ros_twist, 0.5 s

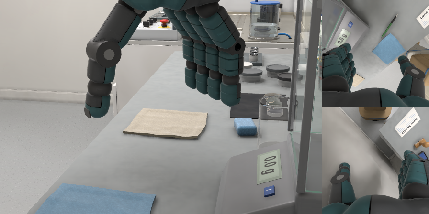R 598 11 1140, 0 0 -100, 0 100 0, 156, tips 0 -96 181, 43 93 184, 14 93 184, -14 93 184, -43 93 184. L 312 477 1092, -4 -1 -100, -6 -100 1, 142, tips 0 86 181, 43 -81 184, 14 -81 184, -14 -81 184, -43 -81 184. Camera 789 168 1251, -80 52 -31, 55 84 -1

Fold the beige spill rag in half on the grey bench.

right_twist: {linear: {x: 0.000, y: -0.001, z: 0.000}, angular: {x: 0.00, y: 0.00, z: 0.00}}
right_gripper: {position: 0.156}
right_thumb: {thumb_x: 0.000, thumb_y: 0.000, thumb_z: 0.000}
right_index: {index_x: 0.000, index_y: 0.000, index_z: 0.000}
right_middle: {middle_x: 0.000, middle_y: 0.000, middle_z: 0.000}
right_ring: {ring_x: 0.000, ring_y: 0.000, ring_z: 0.000}
right_little: {little_x: 0.000, little_y: 0.000, little_z: 0.000}
left_twist: {linear: {x: -0.162, y: 0.160, z: -0.033}, angular: {x: -0.08, y: 0.32, z: -0.35}}
left_gripper: {position: 0.106}
left_thumb: {thumb_x: 0.000, thumb_y: -0.027, thumb_z: -0.001}
left_index: {index_x: 0.000, index_y: 0.035, index_z: 0.000}
left_middle: {middle_x: 0.000, middle_y: 0.035, middle_z: 0.000}
left_ring: {ring_x: 0.000, ring_y: 0.035, ring_z: 0.000}
left_little: {little_x: 0.000, little_y: 0.035, little_z: 0.000}
